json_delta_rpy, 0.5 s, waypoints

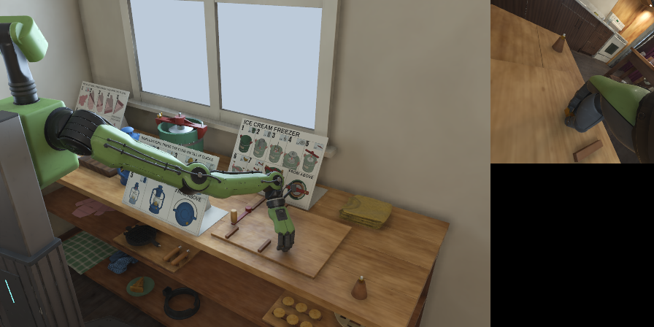R 363 -673 32, 0 0 -100, -76 -65 0, 8, tips 15 34 124, 21 55 125, 4 57 126, -12 50 122. Base. Camera -702 -1009 918, 81 37 -46, 40 -92 -2

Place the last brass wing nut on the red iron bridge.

{"arm": {"position": {"x": 50.8, "y": 15.5, "z": 71.6}, "rotation": {"roll": 3.8, "pitch": -2.2, "yaw": 2.5}, "grip": 0.00, "thumb": {"thumb_x": 1.9, "thumb_y": 16.0, "thumb_z": -5.3}, "index": {"index_x": -0.6, "index_y": -10.1, "index_z": -4.0}, "middle": {"middle_x": 0.1, "middle_y": -7.1, "middle_z": -3.2}, "ring": {"ring_x": 0.0, "ring_y": -0.1, "ring_z": 0.0}}}
